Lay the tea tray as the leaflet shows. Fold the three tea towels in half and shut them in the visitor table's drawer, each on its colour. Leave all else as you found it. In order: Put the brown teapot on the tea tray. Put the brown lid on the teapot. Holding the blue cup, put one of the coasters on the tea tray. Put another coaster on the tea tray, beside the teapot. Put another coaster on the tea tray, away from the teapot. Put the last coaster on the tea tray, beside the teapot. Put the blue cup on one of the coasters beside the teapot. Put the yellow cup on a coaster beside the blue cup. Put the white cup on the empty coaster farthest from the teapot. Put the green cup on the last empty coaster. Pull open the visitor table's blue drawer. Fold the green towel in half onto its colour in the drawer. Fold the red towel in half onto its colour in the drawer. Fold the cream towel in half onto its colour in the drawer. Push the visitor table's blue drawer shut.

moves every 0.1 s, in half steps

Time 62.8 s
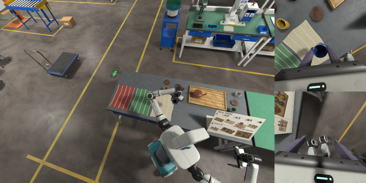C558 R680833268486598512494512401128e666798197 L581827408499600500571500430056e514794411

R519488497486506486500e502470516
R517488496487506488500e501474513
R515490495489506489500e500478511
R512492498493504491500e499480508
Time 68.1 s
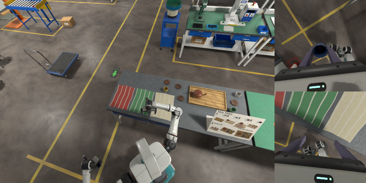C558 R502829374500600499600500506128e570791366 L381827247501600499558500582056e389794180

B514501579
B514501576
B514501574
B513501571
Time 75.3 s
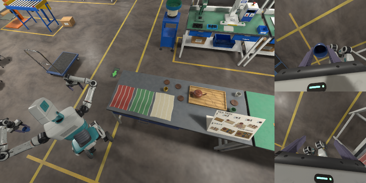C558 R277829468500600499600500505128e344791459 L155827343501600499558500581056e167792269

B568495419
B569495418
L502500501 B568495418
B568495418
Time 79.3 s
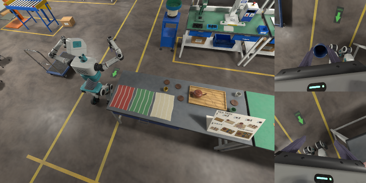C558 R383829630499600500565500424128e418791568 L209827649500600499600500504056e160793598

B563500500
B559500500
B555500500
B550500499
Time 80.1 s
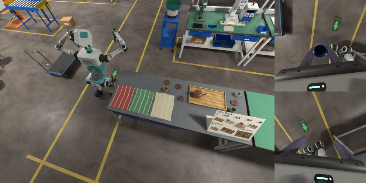C558 R394829671499600500565500424128e429791611 L220827690500600499600500504056e171793641

B520500500
B513500500
B506500500
B503500497
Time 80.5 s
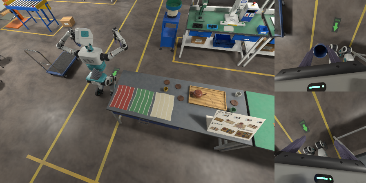C558 R395829676499600500565500424128e430791617 L221827695500600499600500504056e173793647

B506500492
B512500485
B518499478
R502500501 B524499472
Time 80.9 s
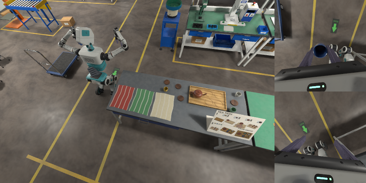C558 R401829676499600500561500421128e432791616 L228827704500600499600500499056e177793657

B529499466
L501500503 B533499460
B538499454
R501502498 B542498448
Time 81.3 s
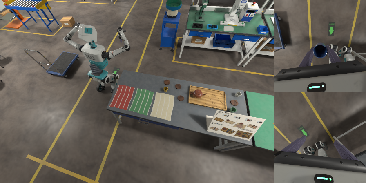C558 R416829677499600500550501413128e439791613 L248827728500600499599500486056e190793686

L502500501 B546497443
R503500499 B550497439
B554497434
L502500501 B557497430
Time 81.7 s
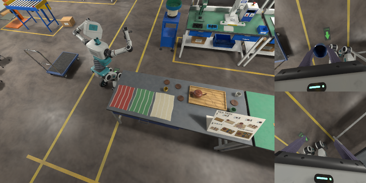C558 R438829674499600500532500405128e447791607 L283827757499600499594500466056e217793725

B559496427
B562495425
B564495422
L502500501 B565495420
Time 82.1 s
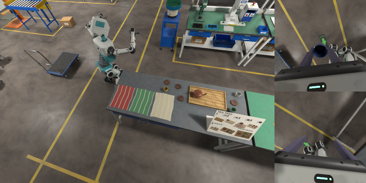C558 R463829665499600500509500400128e456791597 L333827782499600499584500445056e260793766

B566495419
B567495418
B567495417
B566495418
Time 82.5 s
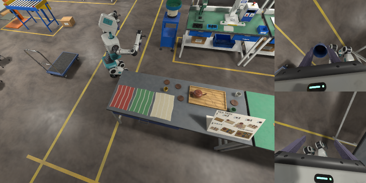C558 R487829648499600501483500401128e463791585 L391827795499600499567500426056e316792798

R499500497 B566495419
B565495420
B563495422
B561496425
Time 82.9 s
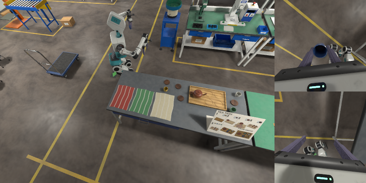C558 R505829627499600501460500408128e467791572 L448827792499600500547500412056e377792815

B559496428
B556497432
B552497436
R500500500 B549497440
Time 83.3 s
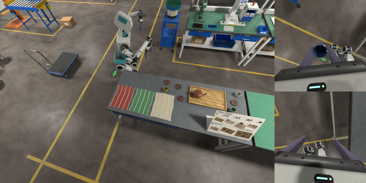C558 R516829607500600501442500419128e467791560 L494827780499600500527500404056e431792817

B545498444
B541498450
L497500501 B536499456
B531499461
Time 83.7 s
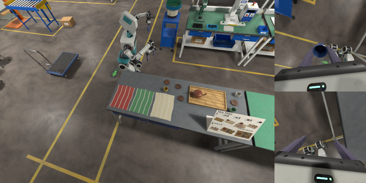C558 R522829590500600501430501429128e466791551 L526828765499600500513501401056e471793810

R499500502 B527499467
B522499474
L499498502 B516500480
R499498502 B510500486
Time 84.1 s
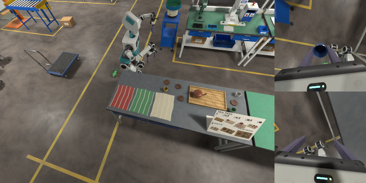C558 R523829582500600501425500434128e465791547 L541827756499600500505500400056e492793804

B505500493
B505500499
B512500501
B524500501
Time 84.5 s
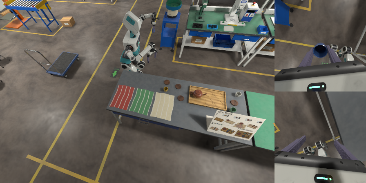C558 R526829581500600501425501434128e467791546 L545827755499600500505500400056e496793803

R504502500 L503502499 B536500500
B546500500
B553500500
B559500501
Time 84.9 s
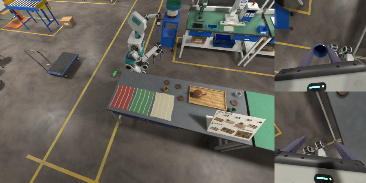C558 R547829576500600501425501434128e486791541 L565827750499600500505500400056e515793798

B563500501
B564500501
B562500501
B559500501
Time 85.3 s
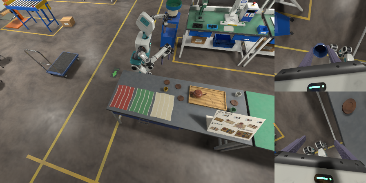C558 R575829569500600501425500434128e513791534 L593827743499600500505500400056e542793792

B554500501
B546500500
B537500500
B526500500
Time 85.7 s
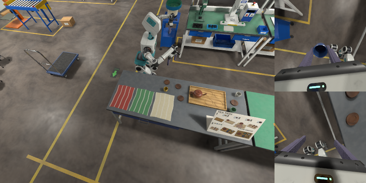C558 R594829565499600501425500434128e534791529 L611827739499600500505500400056e562793787

B515500501
hold
hold
hold
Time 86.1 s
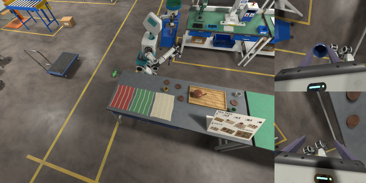C558 R596829564500600501425500434128e538791528 L613827738499600500505500400056e566793786

hold
hold
hold
B505500500
B512500500
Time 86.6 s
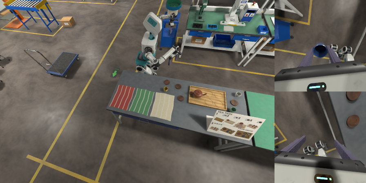C558 R597829564500600501425501434128e539791528 L614827738499600500505500400056e566793786

B519500501
B525500501
B531500501
B537500501
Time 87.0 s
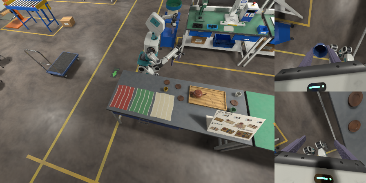C558 R607829562500600501425501434128e549791526 L624827736499600500505500400056e576793783

B543500502
B548500502
B552500502
B556500502
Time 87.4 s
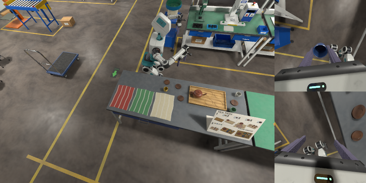C558 R629829557500600501425500433128e570791521 L644827732499600500506500400056e596793779

B560500502
B564500502
B567500502
B569501503
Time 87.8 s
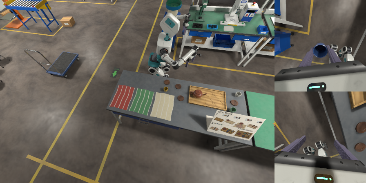C558 R657829551500600501426500433128e599791514 L671827726499600500507500400056e623793773

B570501503
B570500503
B570500502
B570500502
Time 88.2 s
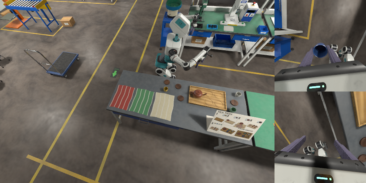C558 R688829545500600501427500432128e631791508 L701827720499600500508500400056e652793766

B570500503
B568500503
B565500502
B562500502
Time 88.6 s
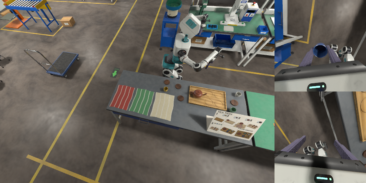C558 R719829539500600501427500432128e661791502 L730827714499600500508500400056e681793760

B559500502
B555500502
B550500502
B545500502
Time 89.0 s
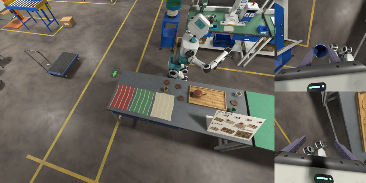C558 R744829535500600501427500431128e686791497 L754827709499600500509500400056e704793755

B540500501
B534500501
B528500501
B521500501
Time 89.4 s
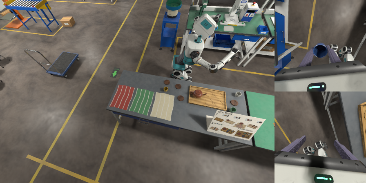C558 R759829532500600501428500431128e702791494 L769827707499600500509500400056e719793752

B515500501
B509500500
B504500499
B503500494
